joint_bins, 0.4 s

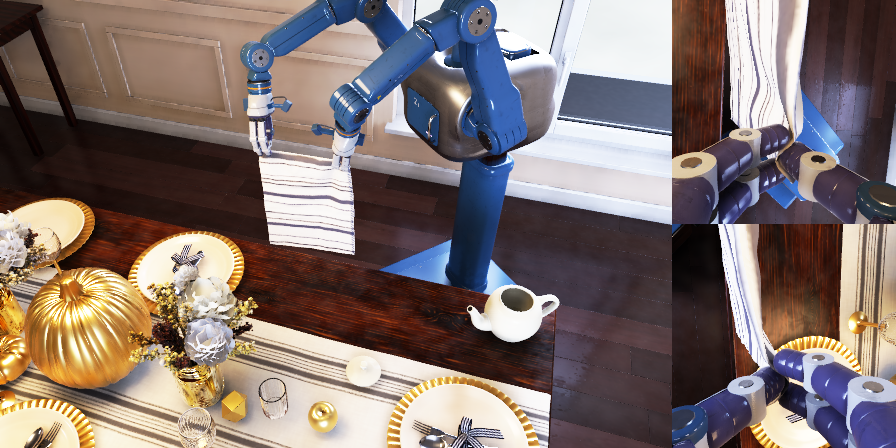R joints 148 -14 75 31 -63 -52, 630 -52 357, 14 31 -94, 65 69 32, 0, tips 0 -8 146, 12 2 147, -12 3 147. L joints 165 -9 103 33 -70 36, 476 92 357, -10 -37 -92, -65 -68 34, 0, tips 0 6 146, 12 -5 148, -12 -5 148. Torso joints 704. Camera 1003 1125 1220, -32 -66 -68, -89 46 -2

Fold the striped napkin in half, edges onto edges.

115 124 114 131 129 131 0 128 128 128 128 128 128 128 128 128 117 140 122 116 135 129 0 128 128 128 128 128 128 128 128 128 128
